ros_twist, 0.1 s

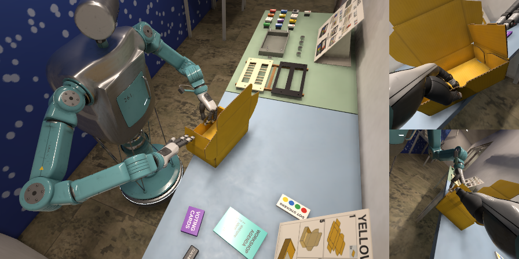R 435 -190 870, 7 23 -97, 26 94 24, 31, tips 55 104 74, 27 145 95, 4 154 101. L 461 61 833, -7 -33 -94, -97 25 -1, 0, tips 16 -39 124, 23 -50 124, 2 -52 125. Base. Camera 763 -569 1590, -33 57 -75, 91 39 -11

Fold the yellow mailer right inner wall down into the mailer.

right_twist: {linear: {x: 0.000, y: 0.000, z: 0.000}, angular: {x: 0.00, y: 0.00, z: 0.00}}
right_gripper: {position: 0.032}
right_thumb: {thumb_x: 0.000, thumb_y: 0.000, thumb_z: 0.000}
right_index: {index_x: 0.000, index_y: 0.000, index_z: 0.000}
right_middle: {middle_x: 0.000, middle_y: 0.000, middle_z: 0.000}
left_twist: {linear: {x: 0.000, y: 0.000, z: 0.000}, angular: {x: 0.00, y: 0.00, z: 0.00}}
left_gripper: {position: 0.000}
left_thumb: {thumb_x: 0.000, thumb_y: 0.000, thumb_z: 0.000}
left_index: {index_x: 0.000, index_y: 0.000, index_z: 0.000}
left_middle: {middle_x: 0.000, middle_y: 0.000, middle_z: 0.000}
cmd_vel: {linear: {x: 0.000, y: 0.000}, angular: {z: 0.00}}
